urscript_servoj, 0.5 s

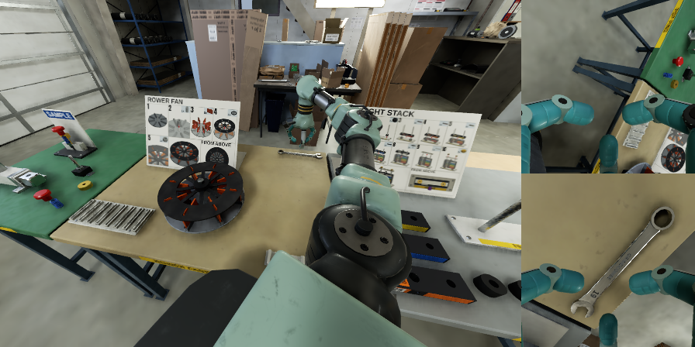R joints 87 83 -76 53 123 -122 70, 339 -746 75, -1 -3 -100, 52 -85 2, 45, tips 0 -32 134, 26 15 133, -25 15 133. L joints 83 63 -46 116 124 -116 -91, 506 316 242, 54 -19 -82, 84 8 54, 30, tips 0 23 132, 20 -12 132, -20 -11 133. Torso joints 227. Base. Head -54 40. Camera 74 -70 492, 45 -61 -65, -81 -59 0
servoj([1.5224, 1.4436, -1.3313, 0.9299, 2.1523, -2.1242, 1.2216]) # right
rq_move(175) # right
set_thumb([0.000, -0.032, 0.134]) # right
set_index([0.026, 0.015, 0.133]) # right
set_middle([-0.025, 0.015, 0.133]) # right
servoj([1.4497, 1.1032, -0.8071, 2.0199, 2.1636, -2.0327, -1.5882]) # left
rq_move(202) # left
set_thumb([0.000, 0.023, 0.132]) # left
set_index([0.020, -0.012, 0.132]) # left
set_middle([-0.020, -0.011, 0.133]) # left
set_torso([0.227])
set_base([0.000, 0.000, 0.0000])
set_head([-0.9399, 0.7038])

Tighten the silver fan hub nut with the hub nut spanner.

servoj([1.4635, 1.4115, -1.3304, 0.7450, 2.1306, -2.0092, 1.1366]) # right
rq_move(184) # right
set_thumb([0.000, -0.030, 0.132]) # right
set_index([0.022, 0.013, 0.132]) # right
set_middle([-0.022, 0.012, 0.132]) # right
rq_move(201) # left
set_thumb([0.000, 0.024, 0.132]) # left
set_base([0.000, 0.000, 0.0002])
